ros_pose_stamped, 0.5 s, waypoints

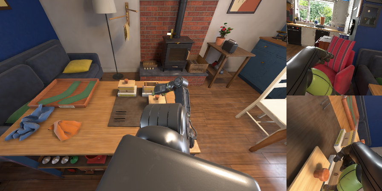R 123 -658 110, 17 -48 -86, 95 32 1, 38, tips 15 10 124, 15 83 125, 6 43 74, -10 40 66, -22 39 60. L 488 221 338, 71 -42 -56, -67 -64 -38, 96, tips 15 12 123, 21 -106 124, 4 -106 125, -13 -107 122, -28 -104 102. Base. Head -71 43. Camera 46 -79 642, 23 -69 -68, -95 -32 0
right_pose: {position: {x: 0.1227, y: -0.6584, z: 0.1098}, orientation: {x: 0.565, y: 0.783, z: -0.149, w: 0.215}}
right_gripper: {position: 0.0377}
right_thumb: {thumb_x: 0.0153, thumb_y: 0.0104, thumb_z: 0.1245}
right_index: {index_x: 0.0154, index_y: 0.0829, index_z: 0.1253}
right_middle: {middle_x: 0.0059, middle_y: 0.0433, middle_z: 0.0743}
right_ring: {ring_x: -0.0099, ring_y: 0.0402, ring_z: 0.0661}
right_little: {little_x: -0.0217, little_y: 0.0394, little_z: 0.0599}
left_pose: {position: {x: 0.4879, y: 0.2212, z: 0.3379}, orientation: {x: 0.774, y: -0.425, z: 0.469, w: 0.015}}
left_gripper: {position: 0.0960}
left_thumb: {thumb_x: 0.0150, thumb_y: 0.0120, thumb_z: 0.1231}
left_index: {index_x: 0.0211, index_y: -0.1056, index_z: 0.1242}
left_middle: {middle_x: 0.0040, middle_y: -0.1062, middle_z: 0.1253}
left_ring: {ring_x: -0.0126, ring_y: -0.1069, ring_z: 0.1215}
left_little: {little_x: -0.0282, little_y: -0.1044, little_z: 0.1022}
base: {forward: 0.0000, left: 0.0000, turn_left: 0.000}
head: {pan: -1.245, tilt: 0.753}

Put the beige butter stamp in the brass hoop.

right_pose: {position: {x: 0.1267, y: -0.6731, z: 0.0806}, orientation: {x: 0.564, y: 0.783, z: -0.148, w: 0.215}}
right_gripper: {position: 0.0272}
right_thumb: {thumb_x: 0.0152, thumb_y: 0.0182, thumb_z: 0.1245}
right_index: {index_x: 0.0154, index_y: 0.0754, index_z: 0.1253}
right_middle: {middle_x: 0.0060, middle_y: 0.0433, middle_z: 0.0744}
right_ring: {ring_x: -0.0099, ring_y: 0.0403, ring_z: 0.0666}
right_little: {little_x: -0.0207, little_y: 0.0394, little_z: 0.0589}
left_pose: {position: {x: 0.4881, y: 0.2208, z: 0.3379}, orientation: {x: 0.774, y: -0.425, z: 0.469, w: 0.015}}
